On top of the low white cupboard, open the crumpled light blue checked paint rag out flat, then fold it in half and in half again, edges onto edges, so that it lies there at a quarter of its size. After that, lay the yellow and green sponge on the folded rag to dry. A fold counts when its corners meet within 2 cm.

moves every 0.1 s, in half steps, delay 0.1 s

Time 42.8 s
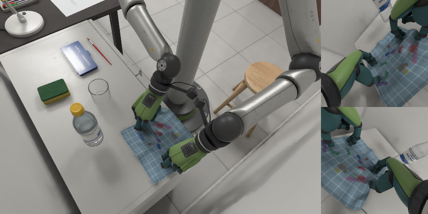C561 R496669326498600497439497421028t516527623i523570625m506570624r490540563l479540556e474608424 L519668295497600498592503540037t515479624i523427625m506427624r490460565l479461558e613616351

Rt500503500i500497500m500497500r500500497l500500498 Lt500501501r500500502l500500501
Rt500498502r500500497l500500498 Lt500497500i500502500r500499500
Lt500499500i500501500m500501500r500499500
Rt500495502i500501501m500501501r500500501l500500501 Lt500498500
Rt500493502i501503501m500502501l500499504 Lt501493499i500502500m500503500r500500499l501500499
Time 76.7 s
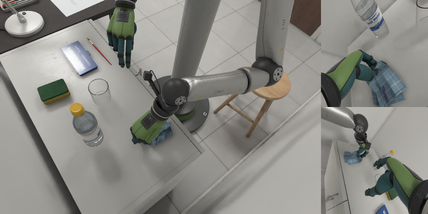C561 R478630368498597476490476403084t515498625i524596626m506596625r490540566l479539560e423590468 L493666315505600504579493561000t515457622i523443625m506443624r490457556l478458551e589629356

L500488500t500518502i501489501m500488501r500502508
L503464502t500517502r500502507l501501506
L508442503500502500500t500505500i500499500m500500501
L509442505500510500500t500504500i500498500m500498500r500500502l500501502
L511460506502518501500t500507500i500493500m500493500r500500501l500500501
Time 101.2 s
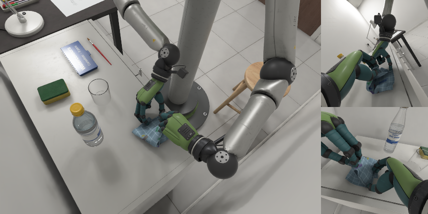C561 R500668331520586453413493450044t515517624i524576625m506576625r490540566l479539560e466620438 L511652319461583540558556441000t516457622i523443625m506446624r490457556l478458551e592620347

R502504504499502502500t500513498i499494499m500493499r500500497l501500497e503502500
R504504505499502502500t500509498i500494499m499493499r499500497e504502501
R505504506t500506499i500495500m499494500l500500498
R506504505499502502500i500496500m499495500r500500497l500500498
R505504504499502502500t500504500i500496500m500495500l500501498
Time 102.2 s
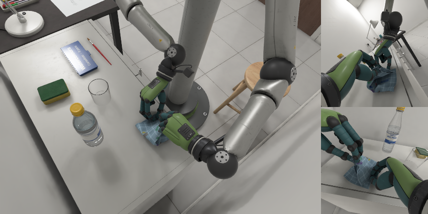C561 R502669333513586450412487454005t516540621i523560623m506561623r490541558l478541552e468621438 L511652319461583540558556441000t516457622i523443625m506446624r490457556l478458551e592620347

R506504505499502504500t500502500i500498500m500497500r499501499
R506504505498502506500t500502500i500498500m499496500r499502499
R505504504496502505500t500502500i500498500
Rt500502500i500498500m500496500
Rt500502500i500498500m500496499
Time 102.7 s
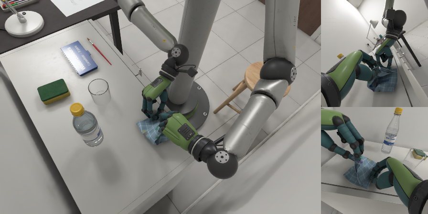C561 R503668334508585448412481456000t517543621i523557623m506559623r490543556l478542551e469622438 L511652319461583540558556441000t516457622i523443625m506446624r490457556l478458551e592620347

hold
Rt498489504i501504502m500503502r501497510l501497509
Rm500504503
Rm500505503r500498508
Rt499493501
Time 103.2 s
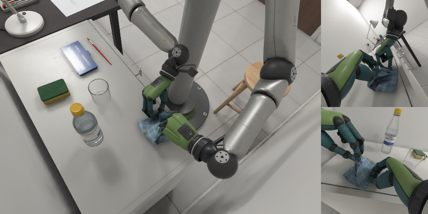C561 R503668334508585447412481456005t516539623i524559625m506558624r490540564l479539558e469622438 L511652319461583540558556441000t516457622i523443625m506446624r490457556l478458551e592620347

R499506502t499493501m500504502
Rt498493501m500504502
Rt498493502m500504503
hold
Rm500504502
Rt497494501
Rm500504501
hold
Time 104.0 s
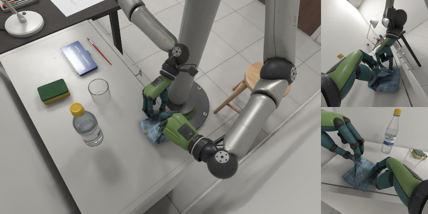C561 R503668334508585447412481456011t516534624i524560626m506561626r490540566l479539560e469622438 L511652319461583540558556441000t516457622i523443625m506446624r490457556l478458551e592620347

hold
Rt496494501
Rm500501500
hold
Rt496493501
Rm500499500
Rt495493501m500498499
Rm500498499
hold
Rm500499500
hold
Rt494493501
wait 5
Rt494493501
hold
hold
hold
Rt494492501
Rt493492501
hold
hold
R500502503
R500494503t494489501i500503500m500503500
R496486505t495483500i500509500m500509500
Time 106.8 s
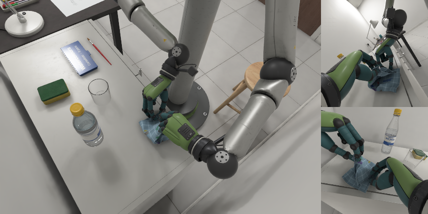C561 R503668334508585447412481456013t514533624i524560626m506560625r490540566l479539560e469622438 L511652319461583540558556441000t516457622i523443625m506446624r490457556l478458551e592620347

R494480508502500501500t497479499i500514500m500513500 L500498500500498500500
R490478513t502489499 L498494496509490495500
R487480517t505501500e477492507 L496488492519480489500
R484482518t505507500m500502500 L495486491523476487500
R484482518 L496484492521476489500e519498502
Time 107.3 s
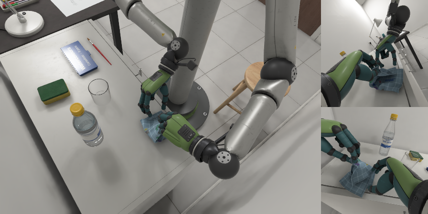C561 R501663337508585448412481456046t512513624i524574626m506574625r490540566l479539560e465621439 L510651318462582543564557449000t516457622i523443625m506446624r490457556l478458551e592621348

R487482517 L496484492520476488500
R488484516 L495486494521476486500
R489484514497500498500 L495486494523476487500
R489484511495500494500 L496484492523476487500
R491486511495500491500 L496486492523476487500
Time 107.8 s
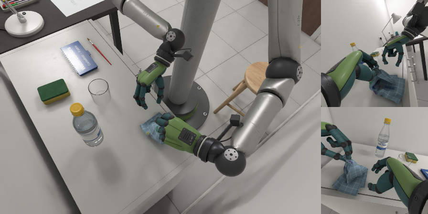C561 R497658341508585447412481456041t515519624i524575626m506574625r490540566l479539560e460620443 L509647316461577550580556477000t516457622i523443625m506446624r490457556l478458551e597621349

R493486509493498489500 L496488492523476487500
R492488507490498490500 L496486492523476487500
R492488507490500490500e482500519 L495484494520476488500
R495488506491500488500e484500518 L496484492520476488500
R494488505490498487500e484502521 L498486493521476486500
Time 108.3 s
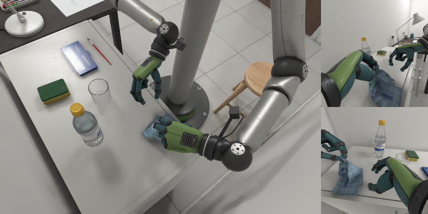C561 R496654344516579441411486456041t515519624i524575626m506574625r490540566l479539560e455621448 L507643315458571557588547507000t516457622i523443625m506446624r490457556l478458551e602621350

R494488505490498487500e487504520 L496488495523476487500
R494488505491500488500 L496486492523474487500
R495488506490500490500 L496486492523474487500
R495488506490498490500 L496484492520476488500
R494488505491498488500 L496486495520476488500
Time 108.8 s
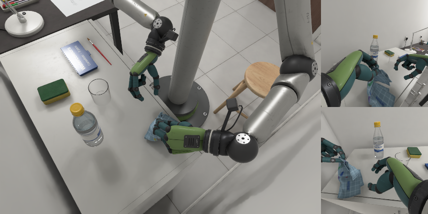C561 R494651345525571435410492457041t515519624i524575626m506574625r490540566l479539560e452622454 L506638313453564561588531536000t516457622i523443625m506446624r490457556l478458551e608619351

R494488505490498487500 L496486495523476487500
R494488505491500488500 L496484492523476487500
R494488505491500488500 L496486492521476486500e523474490
R494488505490498490500 L498486493521476486500e524470488
R494490505490498490500 L496486495521478489500e520474490
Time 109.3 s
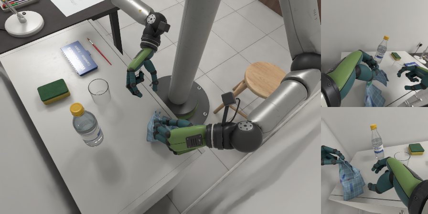C561 R493647346533563429410498456041t515519624i524575626m506574625r490540566l479539560e449623460 L505634311447558562580511559000t515457622i523443625m506446624r490457556l478458551e614614349

R498494503 L498492496512486494500
hold
R500498500498500499500 L500500500501500498500
hold
R500500500
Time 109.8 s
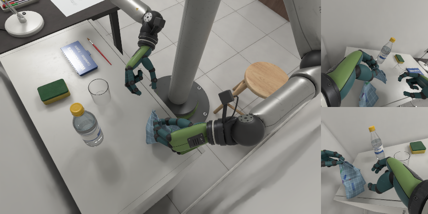C561 R492645347537557427411500455041t515519624i524575626m506574625r490540566l479539560e448624462 L505632310443555562574500567000t515457622i523443625m506446624r490457556l478458551e617610348

hold
hold
hold
hold
hold
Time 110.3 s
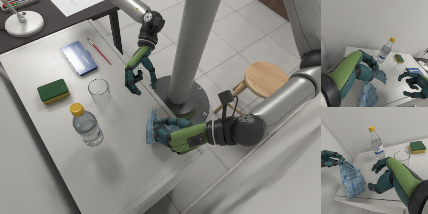C561 R492645347537557427411500455041t515519624i524575626m506574625r490540566l479539560e448624463 L505632310444555562574500567000t515457622i523443625m506446624r490457556l478458551e617610348

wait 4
R506510489508486503500e484478485
R509518479515474507500e474460472
R508522476517468508500e472454468
R512522479517466508500
R510522477517466508500
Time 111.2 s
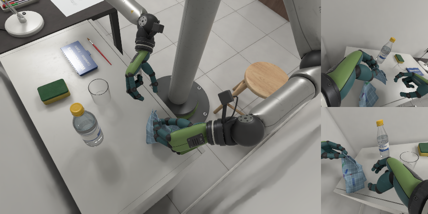C561 R494649344545564438419501442041t515519624i524575626m506574625r490540566l479539560e444618458 L505632310444555562574500567000t515457622i523443625m506446624r490457556l478458551e617610348

R510522477517466508500
R510520477517466508500
R511520476517468508500
R510522475517468511500e501430440
R511522476517468511500
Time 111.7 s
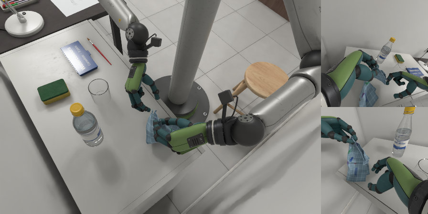C561 R498655338555576465440507420041t515519624i524575626m506574625r490540566l479539560e441604446 L504632310444555562574500567000t515457622i523443625m506446624r490457556l478458551e617610348

R511520476515470507500
R514522475514476505500
R519526472508486503500
R522528472
R515528481e529530489
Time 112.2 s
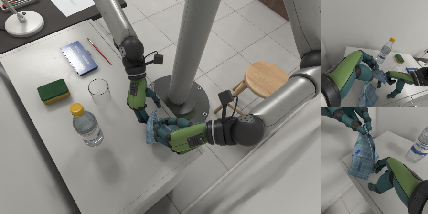C561 R502662332556582488460514409041t515519624i524575626m506574625r490540566l479539560e447591431 L505632310444555562574500567000t515457622i523443625m506446624r490457556l478458551e617610348

R507524491e520532500
R504516498
R501506498
hold
R500502500500500500500
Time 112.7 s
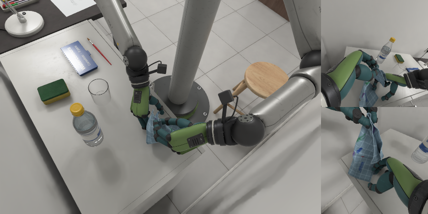C561 R504667329556582488460514409040t515519624i524575626m506574625r490540566l479539560e452596430 L505632310444555562574500567000t515457622i523443625m506446624r490457556l478458551e617610348

hold
Rm500502501
hold
hold
hold
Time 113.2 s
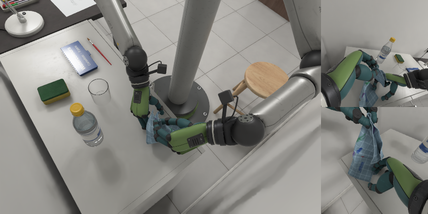C561 R504667329556582488460514409040t515519624i524575626m506573625r490540566l479539560e452596430 L505632310444555562574500567000t515457622i523443625m506446624r490457556l478458551e617610348

Rm500503501
hold
R500504500
R502506501e504514505 L498502499501500498500
R504506505e503522510 L488510486507500491500
R508506509e501520511 L478520470513500483500
R511506511m499503501e498514509 L473524464517500478500
